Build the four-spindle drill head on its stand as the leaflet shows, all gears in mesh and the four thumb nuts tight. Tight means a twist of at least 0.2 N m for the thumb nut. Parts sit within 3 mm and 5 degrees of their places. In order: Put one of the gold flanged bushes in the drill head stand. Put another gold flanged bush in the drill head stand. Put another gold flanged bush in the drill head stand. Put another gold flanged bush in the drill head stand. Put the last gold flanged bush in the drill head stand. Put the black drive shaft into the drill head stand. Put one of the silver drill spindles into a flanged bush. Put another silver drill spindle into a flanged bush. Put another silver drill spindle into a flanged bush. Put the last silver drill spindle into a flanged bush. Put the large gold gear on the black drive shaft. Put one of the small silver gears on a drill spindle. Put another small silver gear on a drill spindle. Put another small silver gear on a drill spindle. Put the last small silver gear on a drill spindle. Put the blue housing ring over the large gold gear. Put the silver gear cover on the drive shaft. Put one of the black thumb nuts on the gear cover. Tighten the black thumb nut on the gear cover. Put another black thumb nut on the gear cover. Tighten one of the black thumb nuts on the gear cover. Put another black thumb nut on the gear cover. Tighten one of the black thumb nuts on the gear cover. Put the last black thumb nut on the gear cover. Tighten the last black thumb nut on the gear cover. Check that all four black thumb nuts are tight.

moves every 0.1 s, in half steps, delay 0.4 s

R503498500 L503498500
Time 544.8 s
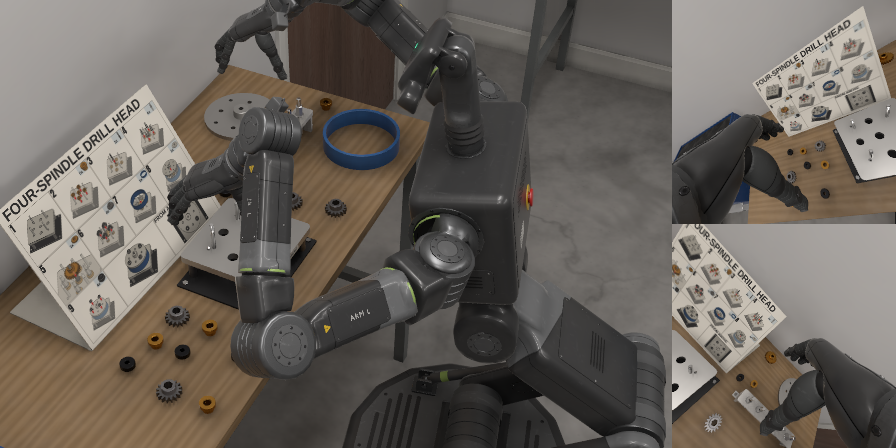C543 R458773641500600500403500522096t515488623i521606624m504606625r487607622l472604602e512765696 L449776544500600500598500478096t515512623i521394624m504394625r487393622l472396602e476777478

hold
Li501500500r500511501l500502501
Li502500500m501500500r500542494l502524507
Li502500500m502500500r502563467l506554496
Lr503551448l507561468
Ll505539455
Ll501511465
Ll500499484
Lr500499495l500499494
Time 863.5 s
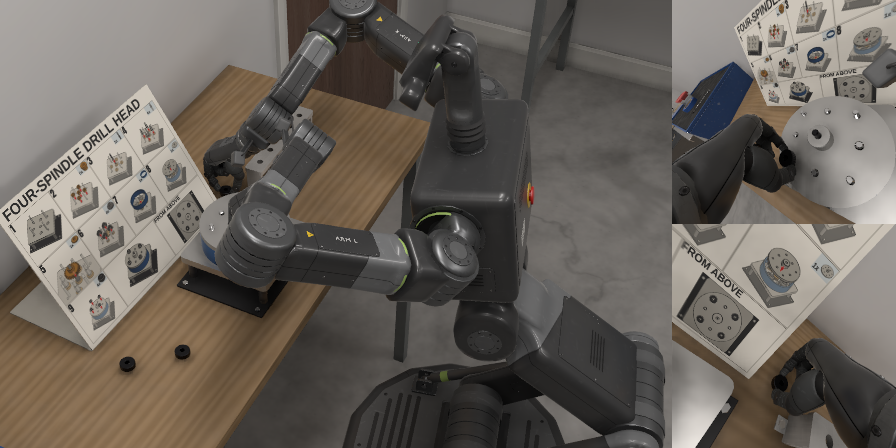C543 R440844638500600500408500539011t515528624i515565625m506545563r490542556l478541551e506772692 L460817574500600500595500530012t514472624i515435625m507456570r490458561l478459556e470754506

Li501513497
Lt496497500i503503500
Lt495500500i504500500
Lt495502500i504498500
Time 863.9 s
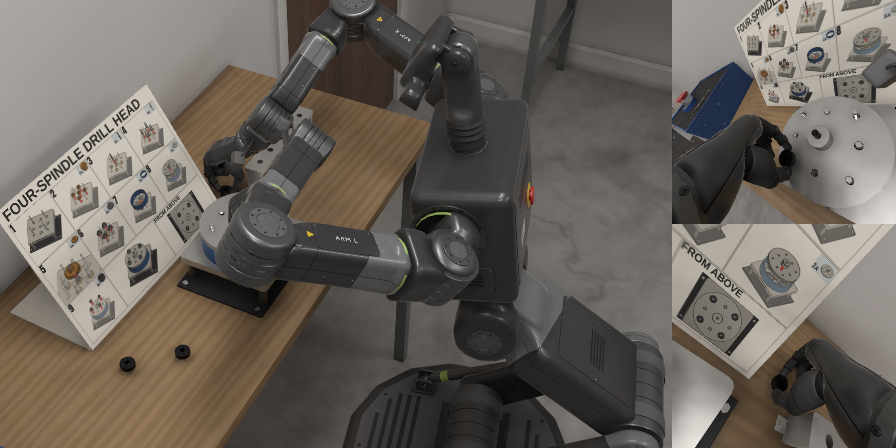C543 R440844638500600500408500539011t515528624i515565625m506545563r490542556l478541551e506772692 L460817574500600500595500530008t506469625i524437625m507456570r490458561l478459556e469754506

Lt500504499i501496499
Lt507507499i493492499
Lt514509500i486492500
Lt516507500i485494501
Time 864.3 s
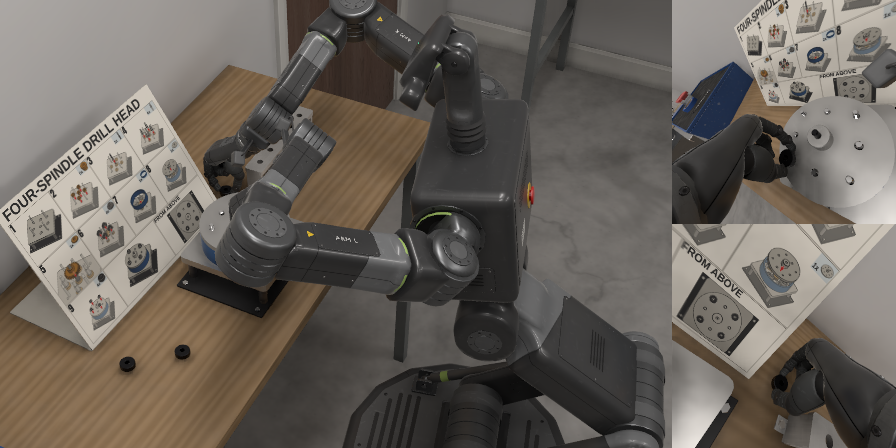C543 R440844638500600500408500539011t515528624i515565625m506545563r490542556l478541551e506772692 L460817574500600500595500530004t499466625i529440626m507456570r490458561l478459556e470754506

Lt512501500i491500500
Lt506494499i497507499
Lt502488498i501512498
Lt500488498i501512498
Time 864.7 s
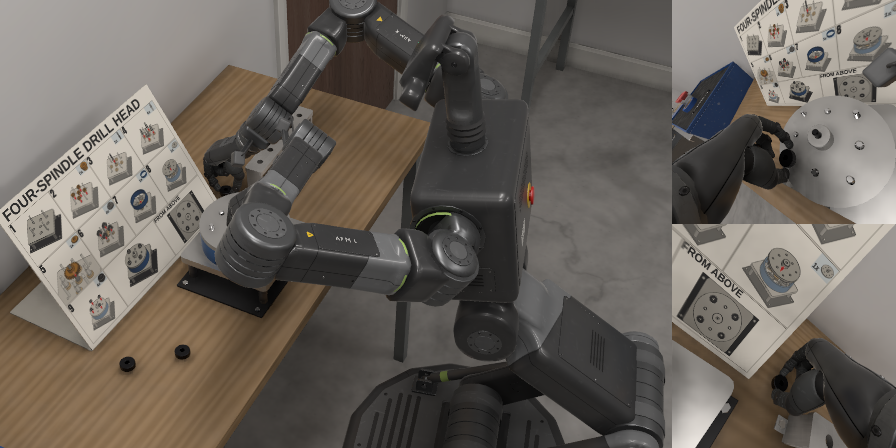C543 R440844638500600500408500539011t515528624i515565625m506545563r490542556l478541551e506772692 L460817574500600500595500530013t505472624i524433625m507456570r490458561l478459556e469755506

Lt498489498
Lt497489497i502511497
Lt496489497i504511497
Lt495488497i505512496
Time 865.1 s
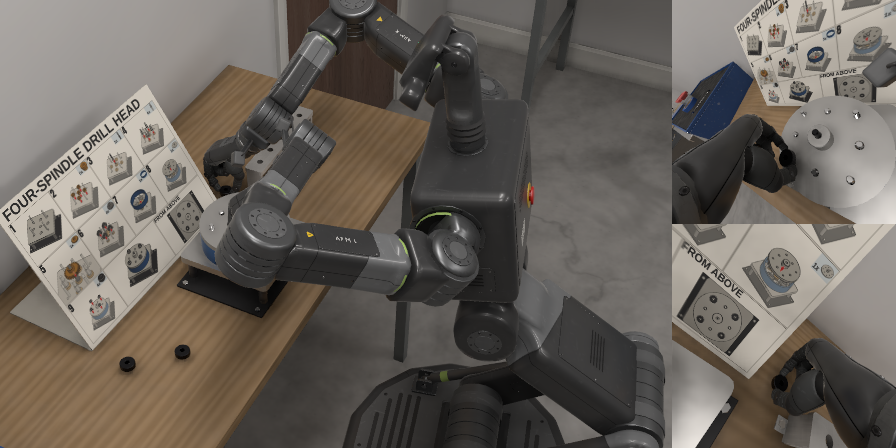C543 R440844638500600500408500539011t515528624i515565625m506545563r490542556l478541551e506772692 L460817574500600500595500530012t516472624i515434625m507456570r490458561l478459556e469755506

Rt501511497i501492498r500501499 Lt495487498i506512497
Lt495486498i504513497
Lt497485498i503513497
Lt499485498i501513497
hold
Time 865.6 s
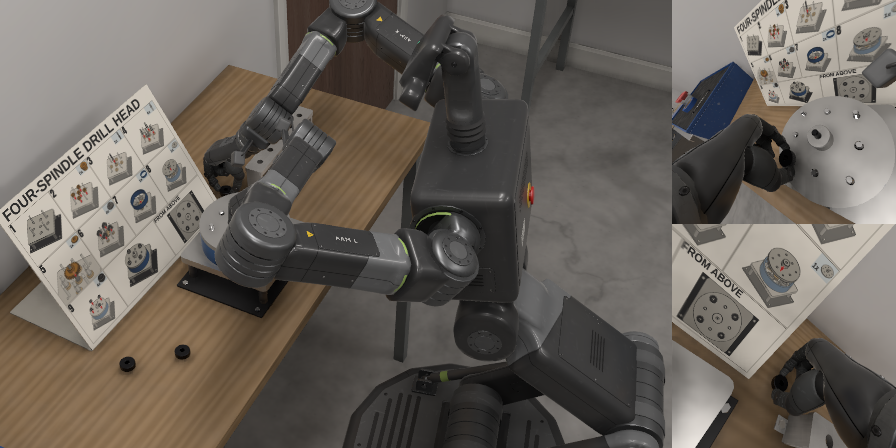C543 R440844638500600500408500539011t515528624i515565625m506545563r490542556l478541551e506772692 L460817574500600500595500530011t511471624i520436625m507456570r490458561l478459556e469755506

Lt496499500i504501500
Lt495502500i505498500
Lt497503500i503497500
Lt503506500i496493500
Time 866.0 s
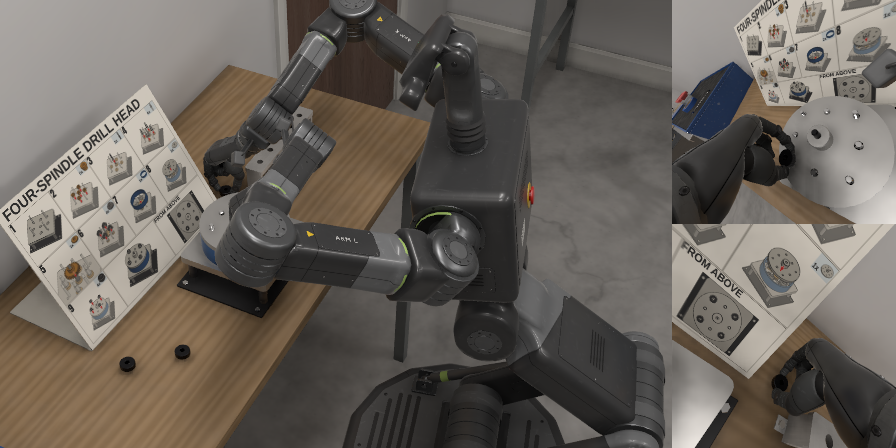C543 R440844638500600500408500539011t515529624i515565625m506545563r490543556l478541551e506772692 L460817574500600500595500530004t502466624i527440625m507456570r490458561l478459556e469755506

Lt512508500i489492500
Lt516508500i484493500
Lt514504499i488497499
Lt507497499i494504499
